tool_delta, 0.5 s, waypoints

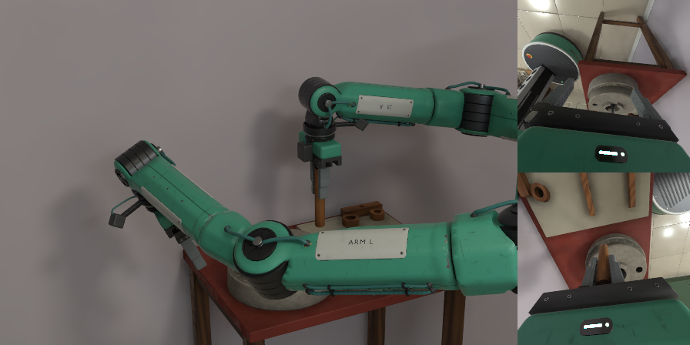R 109 732 1693, 0 100 0, 39 0 -92, 21. L -154 765 1499, 40 91 14, -32 0 95, 110. Camera 921, -1 38 93, 100 3 0

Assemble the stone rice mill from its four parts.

R413582486500500500479 L500500500
